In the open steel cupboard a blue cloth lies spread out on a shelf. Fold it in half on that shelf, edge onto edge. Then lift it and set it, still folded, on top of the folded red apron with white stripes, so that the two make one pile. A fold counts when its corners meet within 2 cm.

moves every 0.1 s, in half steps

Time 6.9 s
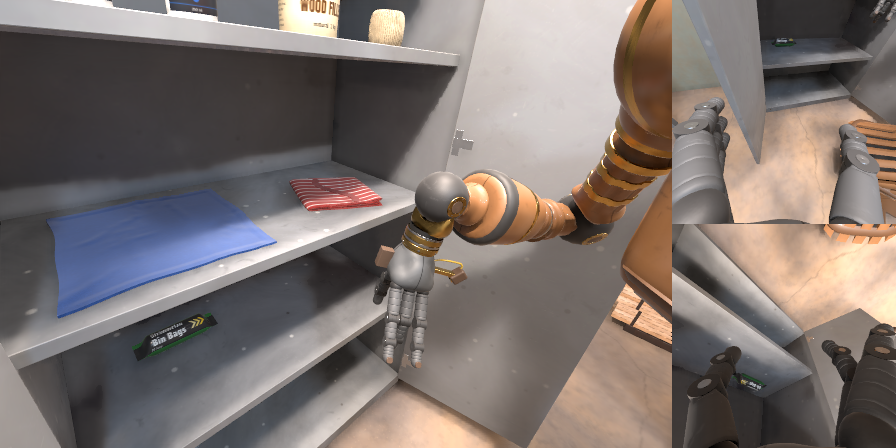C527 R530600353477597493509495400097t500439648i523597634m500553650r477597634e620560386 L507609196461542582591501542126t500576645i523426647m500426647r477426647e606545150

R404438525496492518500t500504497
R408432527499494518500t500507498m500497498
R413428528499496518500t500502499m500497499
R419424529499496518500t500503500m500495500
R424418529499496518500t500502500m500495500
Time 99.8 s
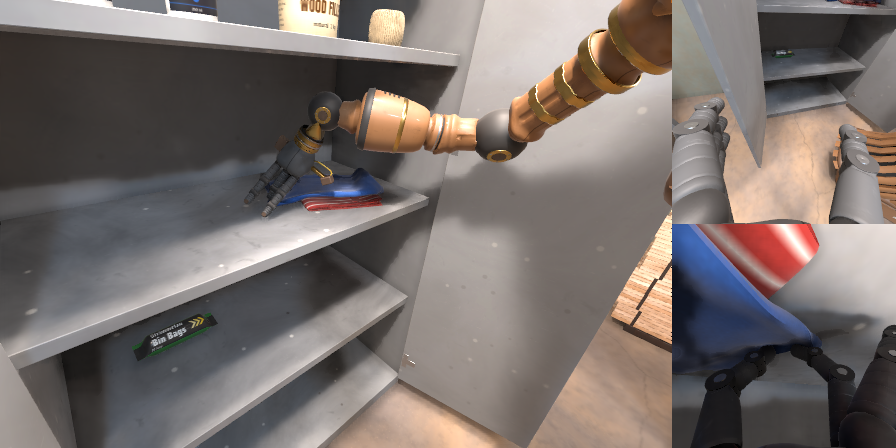C527 R469575426452587514472500404017t500481644i523603629m500515646r477602629e580528401 L507588196461542582591501542126t500576645i523426647m500426647r477426647e606524150

R486504478m500508503
R490504480t500497501m500508502
R494504489t500498501m500507502
R499504496m500507502
hold
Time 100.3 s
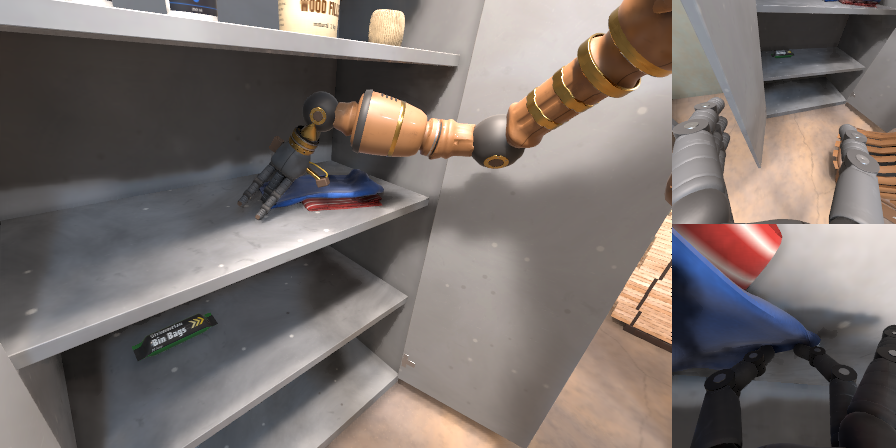C527 R467575422452587514472500404022t500479645i523603629m500519647r477602629e579530398 L507588196461541582591501542126t500576645i523426647m500426647r477426647e606524150

hold
R498484494501502504500t500499501m500505502
R498464487504504512500t500494501m500509501
R496456475506506515500t500496500m500506500
R498456461506506515500m500500499
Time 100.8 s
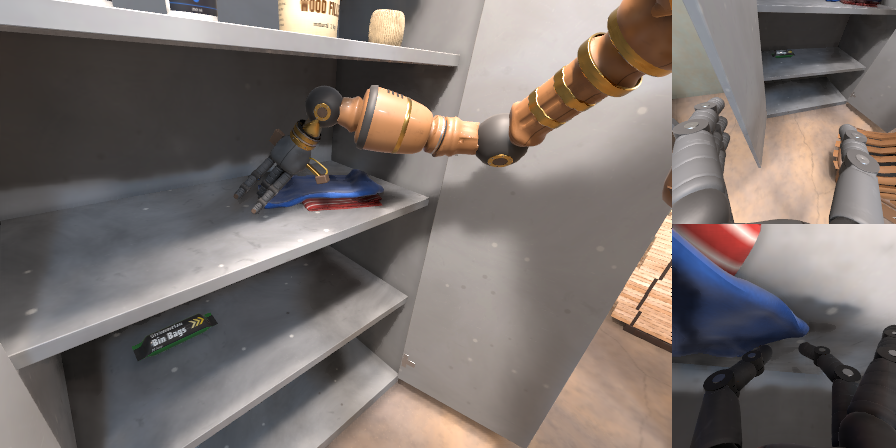C527 R466570420448584517470500405031t500477646i523603629m500525648r477602629e582530400 L507588196461542582591501542126t500576645i523426647m500426647r477426647e606524149

R498458444506504515500t500493499m500504499
R497462432506504515500t500497499m500500499
R495466426507504512500t500489499m500509499
R495470421506504511500t500497500m500502500
R497476417502504506500t500490500m500510500
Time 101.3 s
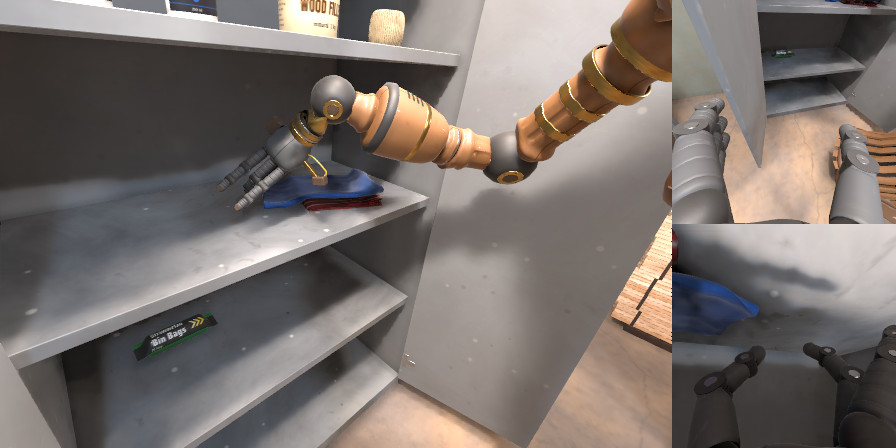C527 R464559401437574524466502406045t500468645i523603629m500531647r477602629e584537392 L507588196461542582591501542126t500576645i523426647m500426647r477426647e606524149

R501480414499504498500t500496500m500503500
R501482412496502491500t500489500m500511500
R501484412494500485500t500496500m500503500
R500484410494500485500t500490500m500510500
R500484410494502485500t500496500m500503500
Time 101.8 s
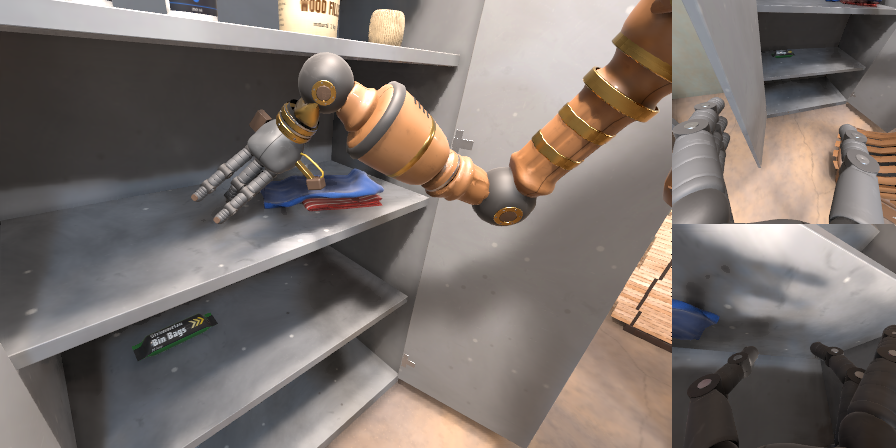C527 R465554377444580523464501407063t500459645i523603629m500540647r477602629e573548369 L507588196461542582591501542126t500576645i523426647m500426647r477426647e606524149

R501482412494502485500t500489500m500510500
R501482412492500486500t500496500m500503500
R501484412492500486500t500489500m500510500
R501486419494500485500m500508500
R501490449
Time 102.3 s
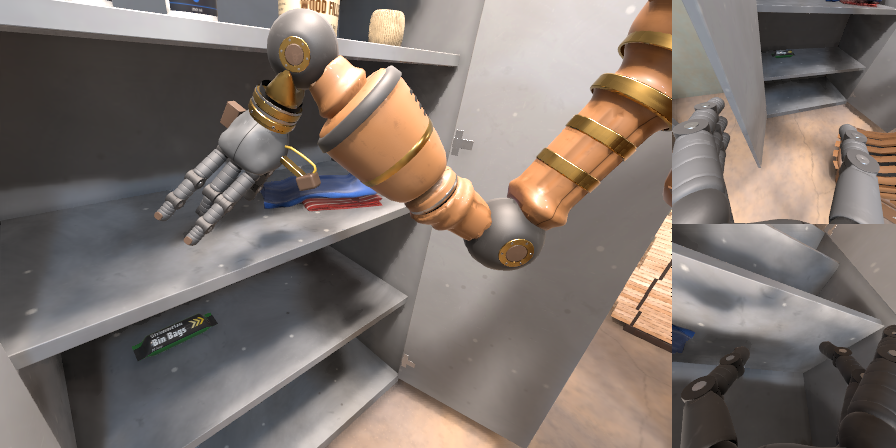C527 R465550355454587518464500407082t500450645i523603629m500549647r477602629e560550340 L507588196461542582591501542126t500576645i523426647m500426647r477426647e606524149

R500496483m500503499
R500500500
hold
hold
hold
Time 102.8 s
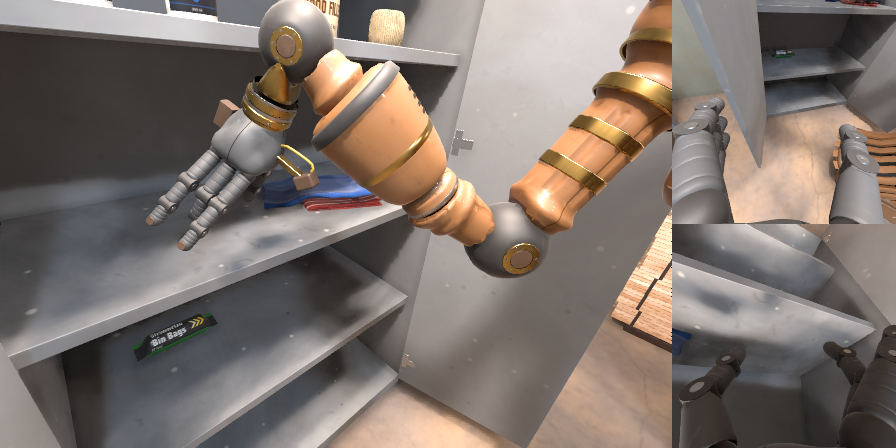C527 R465550350456588517464500407091t500445645i523603629m500554646r477602629e559549337 L507588196461542582591501542126t500576645i523426647m500426647r477426647e606524149

R513500538501514502500t500504500i500499501m500496501
R528500577504526505500t500511500i500497503m500486501r500497503
R535500589504530505500t500506500i500499500m500495500r500501500
R533500587505530506500t500502500m500496500
R532500586506530505500m500498500r500501499
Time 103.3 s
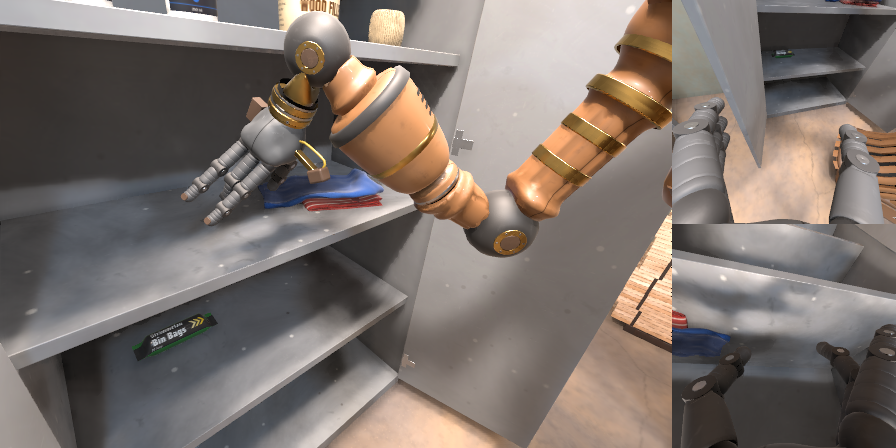C527 R471550366458587527447501415077t500452645i523601631m500546647r477603629e565550353 L507588196461542582591501542126t500576645i523426647m500426647r477426647e606524150

R532498586506530505500t500504500m500496500
R531498587508530507500t500508500m500496500r500501499
R532502589508530507500m500496500
R534502585509530508500t500509500m500495500
R539500581510530507500t500510500m500492500
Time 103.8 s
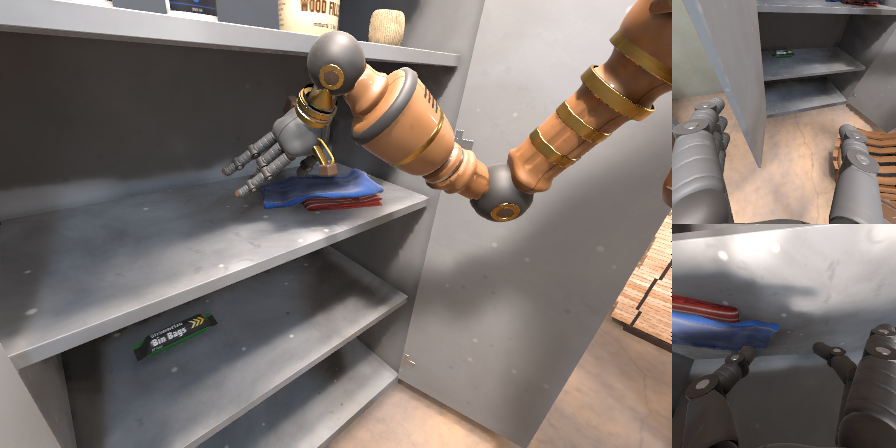C527 R479550390463582544425502433067t500457645i523598633m500542647r477601631e575546376 L507588196461542582591501542126t500576645i523426647m500426647r477426647e606524149

R542502576510530507500t500504500m500495500
R545506573510532507500t500505500m500495500
R550508570509532506500t500505500m500494500
R554508565510532503500
R557508562510532503500t500506499m500494499
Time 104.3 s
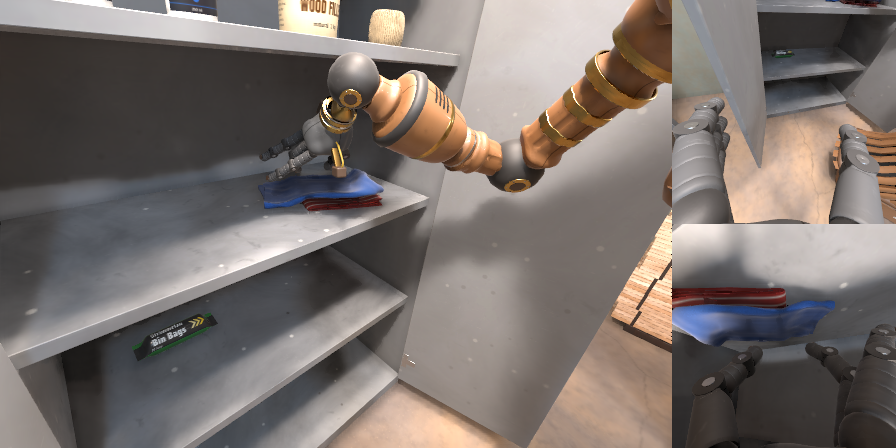C527 R493551412475574562408502461048t500466645i523598633m500532647r477601631e587538392 L507588196461542582591501542126t500576645i523426647m500426647r477426647e606524150

R557510559512532503500t500506499m500494499
R557510559512532503500t500506500m500494500
R555510559514532502500t500505500m500495500
R553510557516532501500t500505500m500495500
R554512555518532501500t500505500m500495500
